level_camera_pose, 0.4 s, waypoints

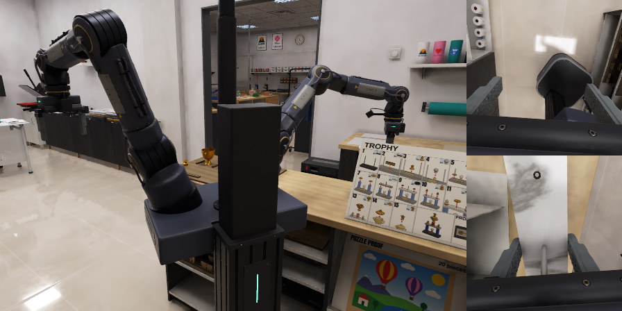R 639 292 1130, 0 100 0, 42 0 91, 58. L -545 176 900, 0 100 0, 58 0 82, 110. Base. Camera 1361, 0 27 96, 100 0 0
R660573532500600500542500591058 L364544475500600500558500582110 B500500500

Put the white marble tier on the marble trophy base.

R660574533500600500542500591048
